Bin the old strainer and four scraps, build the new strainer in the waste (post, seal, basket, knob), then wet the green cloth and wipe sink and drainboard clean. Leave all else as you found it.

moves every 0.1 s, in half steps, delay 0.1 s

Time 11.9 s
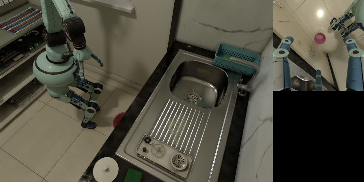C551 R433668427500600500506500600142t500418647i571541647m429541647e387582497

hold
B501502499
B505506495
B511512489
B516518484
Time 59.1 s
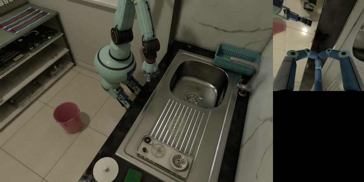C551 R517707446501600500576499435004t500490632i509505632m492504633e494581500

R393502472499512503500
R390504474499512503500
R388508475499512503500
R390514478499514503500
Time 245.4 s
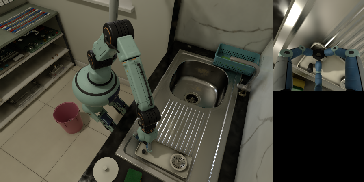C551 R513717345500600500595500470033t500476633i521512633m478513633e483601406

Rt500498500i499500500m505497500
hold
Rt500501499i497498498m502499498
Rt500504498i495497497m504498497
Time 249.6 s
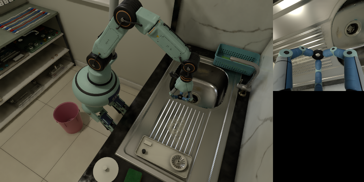C551 R563699405499600499597501523027t500476632i518511632m482510632e493594434

R560498578502480499500t500504498i495495497
R561498580502478499500i496496497
R560500578502480499500t500503498m502499499
R560504576502480499500t500503499i497496498
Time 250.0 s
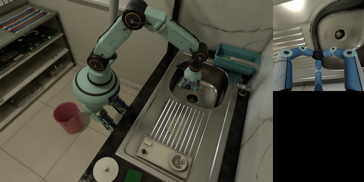C551 R577698423499600499592501539027t500476632i518511632m482510632e500598439

R562516570502480499500
R560532567502482499500
R553550559500488500500i496496497
R546566552t500504498i495496497
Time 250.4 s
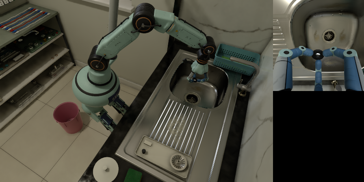C551 R590702439499600500585501552027t500476632i518510632m483510632e511606444

R539580544i494496496m503498498
R533588538
R529590532
R521590527t500505497
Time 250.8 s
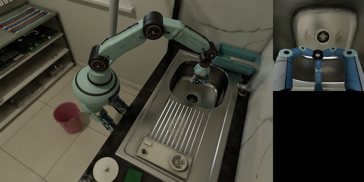C551 R599718449499600500584501554027t500476632i518510632m482510632e522618448

R514584519501500497500
R510582513
R507578503
R503578501
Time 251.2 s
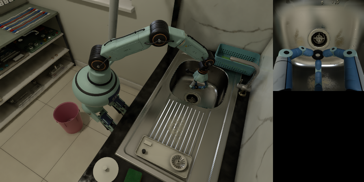C551 R603738454499600500584501554027t500476632i518511632m482510632e529630451

R503578501t500504498i496496497
R504576502t500503498i497496498m502499499
R501558502
R500538500
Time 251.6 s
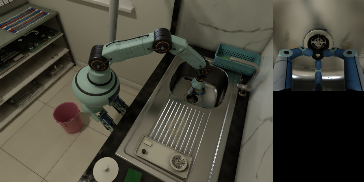C551 R604755454499600500584501554027t500476632i518511632m482510632e534641451

R500518500
hold
hold
hold
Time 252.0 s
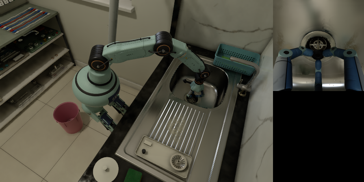C551 R604760454500600500584500554027t500476632i518511632m482510632e535644451

hold
R500506500
R500512500
R500518500
R500520500
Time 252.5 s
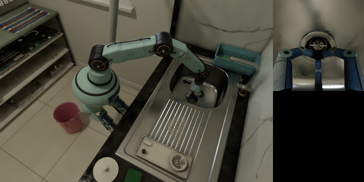C551 R604762454500600500584500554027t500476632i518511632m482510632e535645451

R500518500
R500514500
R500512500
R500512500
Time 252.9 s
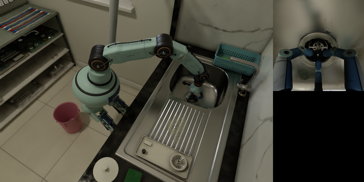C551 R604766454500600500584500554027t500476632i518511632m482510632e536648451

R498510501
R497508499
hold
hold
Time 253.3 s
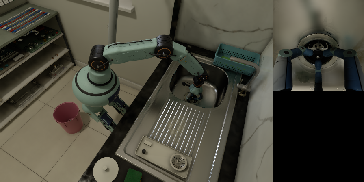C551 R603768454500600500584500554027t500476632i518511632m482510632e536649451

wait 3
R503500501
R504502502
hold
hold
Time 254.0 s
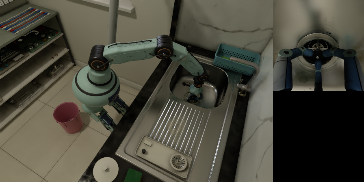C551 R604768455500600500584500554027t500476632i518511632m482510632e537650451

hold
Rt500502499i498498499m501499500
Rt500500501i499500500m501500500
Rt500498500i502501500m498501500
Rt500495500i504502500m496502500
Rt500494500i507504500m492504500
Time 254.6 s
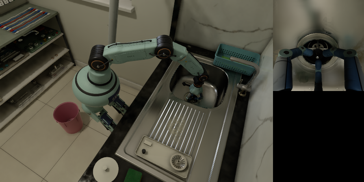C551 R604768455500600500584500554029t500475632i519511632m482510632e537650451

Rm493504500
Ri504502500
hold
Ri501501500
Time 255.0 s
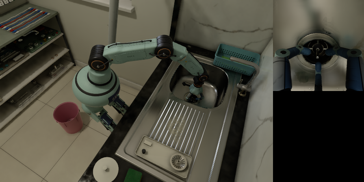C551 R604768455500600500584500554043t500470632i525514632m474514632e537650451

hold
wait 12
R500478500
R501452502
R501426502
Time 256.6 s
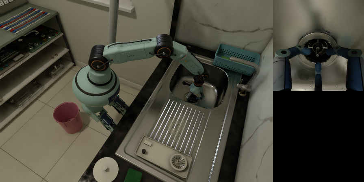C551 R604764455500600500584500554044t500470632i525515632m474514632e536649451

R501408502
R499402498
R499408494
R494408487
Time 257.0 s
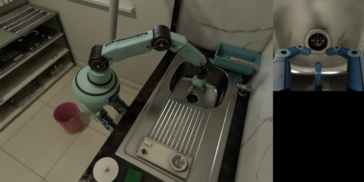C551 R604745455500600500584500554044t500470632i525515632m474514632e532636451

R486408481
R479410470
R475416464
R471418457
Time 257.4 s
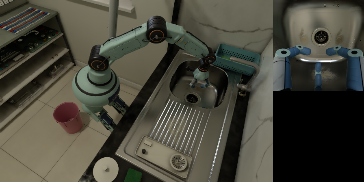C551 R600725449500600500584500554044t500470632i525515632m474514632e525622449

R468418452
R467424445
R464432438
R465448428
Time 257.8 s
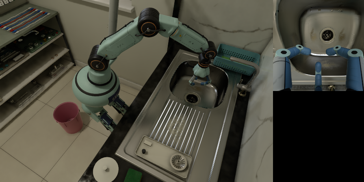C551 R593707438500600500584500554044t500470632i525515632m474514632e515610444

R468466421
R469480416
R468490414
R469500411
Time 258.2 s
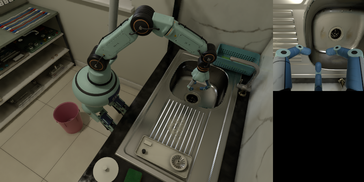C551 R586700420500600500584500554044t500470632i525515632m474514632e508604438

R471502410
R471502410
R469500407
R469498407
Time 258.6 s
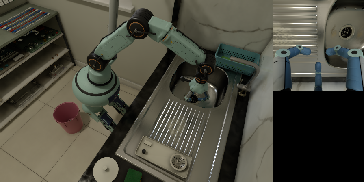C551 R579700400500600500584500554044t500470632i525515632m474514632e505604430

R470500408
R470500408
R466500410
R464502412
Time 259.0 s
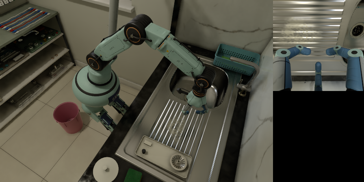C551 R572700379500600501584500554044t500470632i525515632m474514632e503606422

R463504410
R466502406
R469500407
R467502408
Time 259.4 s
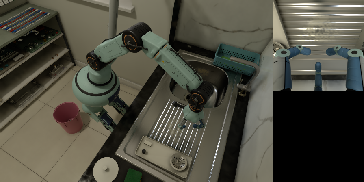C551 R564700359500600501584500554044t500470632i525515632m474514632e501610413

R467502408
R467500408
R471498410
R470498408
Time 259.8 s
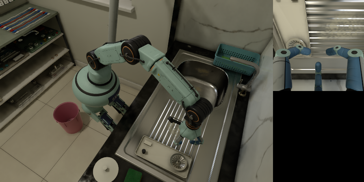C551 R557700338500600500584500554044t500470632i525515632m474514632e500617402

R470500413
R476500430
R482500452
R490500476
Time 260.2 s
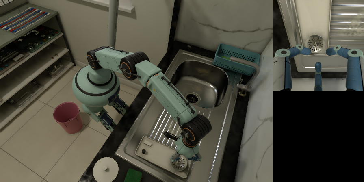C551 R551700321500600500584500554044t500470632i525515632m474514632e499629391

hold
hold
hold
Rt500498502i502501502m498502502
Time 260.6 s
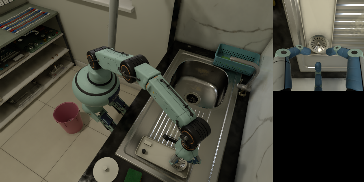C551 R551700319500600500584500554044t500470632i525515632m474514632e499632389

Rt500488510i512506510m489507510
Rt500469516i528516516m473516516
Rt500458512i537521512m464521512
Rt500462503i532519504m468519504
Rt500478498i520511499m480512499
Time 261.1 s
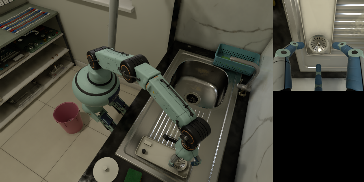C551 R551700319500600500584500554102t500440648i551530648m449529648e499632389

Ri509505498
hold
Rt500499500
R500504500t500512500i490494500m510494500
R501510502t500513500
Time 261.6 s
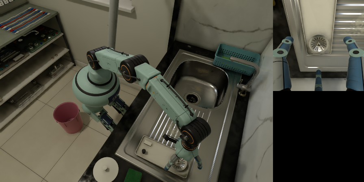C551 R551700319500600500584500554142t500418646i571541647m429541647e499632389

R501516502t500511499i490494499m509495499
R500520500t500507499i491495499m508495499
R500522500t500505500i490494500m509494500
R500524500t500505500i489494500m510494500
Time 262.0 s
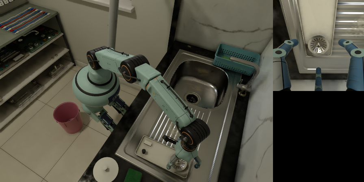C551 R551704320500600500584500554119t500433646i558533646m441534647e499632389

R500526500t500506500i489494500m511494500
R500526500t500507500i490494500m510494500
R501522502t500508500i489494500m510494500
R501514502t500508500i490494500m510494500
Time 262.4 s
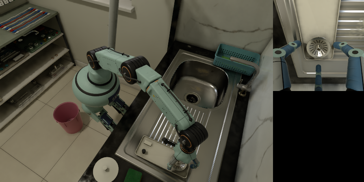C551 R551709320500600500584500554094t500440646i545526646m454526647e500633389

R500508500t500509500i490494500m510494500
Rt500509500i490494500m511494500
Rt500511500i490494500m511494500
Rt500512500i490494500m511494500
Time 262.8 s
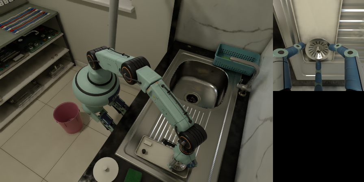C551 R551711320500600500584500554069t500451646i533519647m466520647e500634389

Rt500512500i490494500m511494500
Rt500512500i490494500m511494500
Rt500512500i495497500m505497500
Rt500512500i496498500m504497500
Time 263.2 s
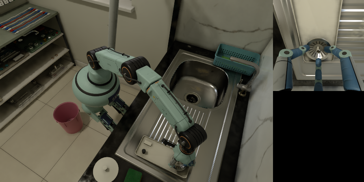C551 R551711320500600500584500554040t500466647i521512647m478513647e500634389

Rt500504500i498499499m502499499
Rt500505498i489494496m511494496
Rt500505500i499500500m501500500
R500502500t500505499i496497498m505497498
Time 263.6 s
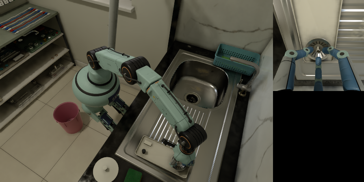C551 R551711320500600500584500554025t500475646i516509646m484509646e500634389

R500504500t500503501i503502502m497502502
R500506500t500502499i496498499m504498499
R501508502t500509496i489493494m511493494
R501510502t500501500i499499500m501499500
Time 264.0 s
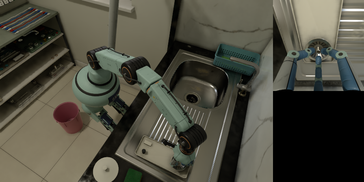C551 R551712320500600500584500554019t500481646i514508646m486508646e500634389

R500512500t500499502i506503503m494503503
R500514500t500498503i508504504m491505504
R502512499i505503502m494503502
R502510499t500499500m497502501
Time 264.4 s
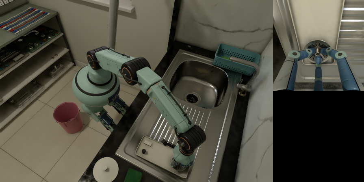C551 R551714320500600500584500554018t500482647i514508646m486508646e500635388

R502512499
Rm496503502
Rm495503502
R500510500i504503502m494504503
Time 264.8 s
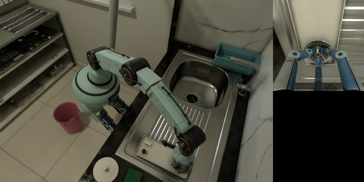C551 R551715320500600500584500554016t500482646i514508646m487507645e500635388

Rm493504503
Rt500498501i505504502m492504503
Rm492505503
Ri506504503m491505504
R502510499t500503501i499500502m499500503
R502508499i498499501m501499502
Rt500504500i497498500m502499501
Rt500499500i496498500m503498501
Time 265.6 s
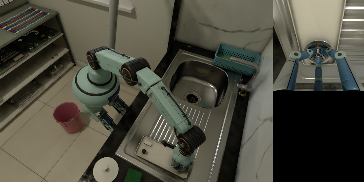C551 R551715319500600500584500554013t500485647i513507646m489506646e500635388

R502506499t500499500i501500500m503498501
Ri501500500m504498500
R502506499t500506498i494497497m505498497
Rt500511495i486493492m511494492
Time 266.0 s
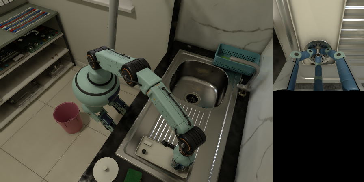C551 R551715319500600500584500554010t500485646i513507646m492505647e500636388

Rt500516492i480489488m516491488
hold
hold
Rt500514493
Ri482489489
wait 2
R500496500
R500488500
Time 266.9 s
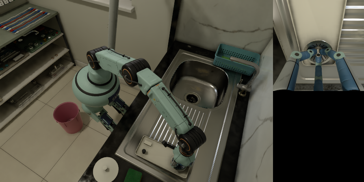C551 R551715319500600500584500554007t500487646i511507646m493504645e500636388

R500480500t500512494i485489491m512493492
R500480500t500510496i488490493m510494494
R499482498t500510495i488490492
R499484498
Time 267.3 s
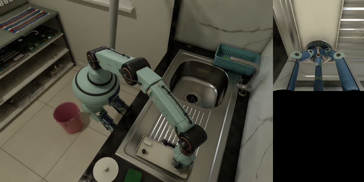C551 R551712319500600500584500554008t500486646i511507646m492504645e500635388

R500482500
R501482502
R500488500
hold
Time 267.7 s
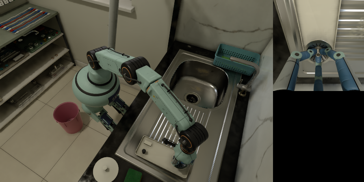C551 R551708319500600500584500554008t500486646i511506646m492504646e500634389

hold
hold
R504480514
R505460532
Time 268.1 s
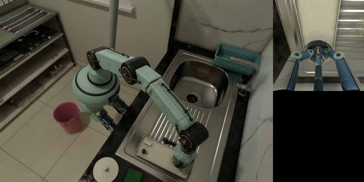C551 R551707320500600500584500554008t500486646i511506646m492504646e500634388

R512454554t500511494i487490491m511494493
R521460572t501511495i488490492m510494494
R528476584
R532490591t501512494i486489491m512493492
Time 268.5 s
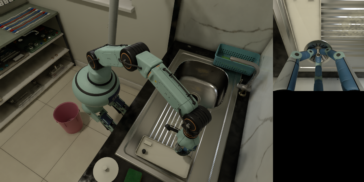C551 R555698333500600499584500554008t500486646i511506646m492504646e499622397

R535496596
R535498596t501513493i485489490
R531500593t501514493m513493491
R529500590t501512494i486489491m511494493
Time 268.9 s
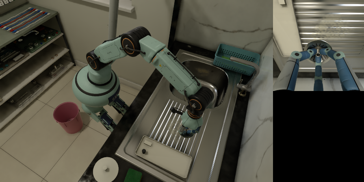C551 R562698354500600499584500554007t500486646i511506646m492504645e500611409

R532502591t501511495i488490492m509495494
R535502591t501511495
R533500592t501511494i487490491m510494493
R531498593t501512494i486489491m511493493
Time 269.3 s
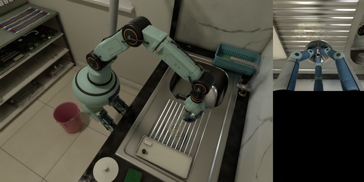C551 R569698374500600499584501554008t500486646i511506646m492504645e501606418

R531498593t501512494
R532498595t501513493i486489490m512493492
R532498595t501514493i485488489m513493492
R531500596t501514493
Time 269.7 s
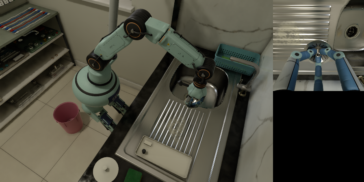C551 R576698395500600499584501554007t500486646i511506646m492504645e502603427

R531498593t501514493
R533498592t501514493i484487489m513492491
R533500592t501515492i483487488m514491490
R534504594t501515492
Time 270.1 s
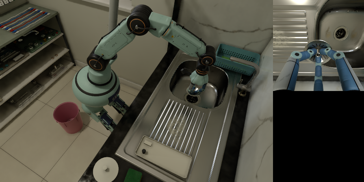C551 R583697416500600499584501554007t500486646i511506646m492504645e505602435

R535512591t501515492m514492491
R533522585
R536540579
R538558570
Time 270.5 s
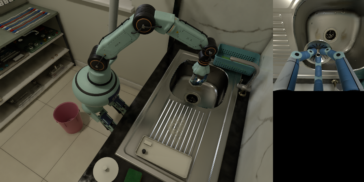C551 R591701436500600499584501554007t500486646i511506646m492504645e510605442

R537570557
R535580549
R531584542
R526586535
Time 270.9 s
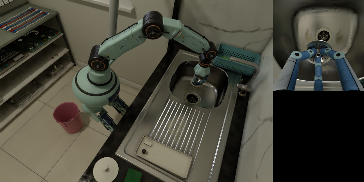C551 R599717448499600500584501554007t500486646i511506646m492504645e520615447

R521586527
R518582517
R511580510
R503576505
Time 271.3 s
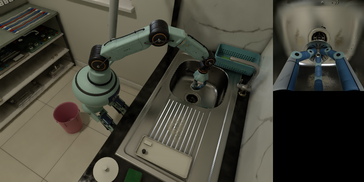C551 R603736454499600500584501554007t500486646i511506646m492504645e528628450

R501574502
R500572500t501516492i483486488m513492492
R500558500
R498540501
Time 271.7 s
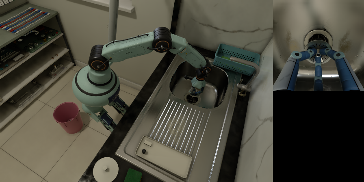C551 R603752454499600500584501554007t500486646i511506646m492504645e533638451

R498518501t501515492
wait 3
R500500500
hold
Rt501515492m513493492
Rt501515492
Rt501515492i484487489m512493493
R500502500t501513493i486488490m510494494
